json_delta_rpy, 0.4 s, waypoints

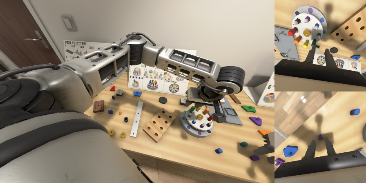R 481 -284 834, 0 0 -100, -5 100 0, 31. L 469 21 918, 30 14 -94, -45 89 -2, 31. Base. Head 40 45. Camera 102 52 1268, 54 45 -71, 64 -77 0

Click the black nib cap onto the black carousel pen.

{"right": {"position": {"x": 0.0, "y": 0.1, "z": 0.5}}, "left": {"position": {"x": -51.4, "y": 141.4, "z": -1.0}, "rotation": {"roll": -3.2, "pitch": 5.8, "yaw": 5.1}}, "base": {"forward": 0.0, "left": -0.1, "turn_left": 0.0}}
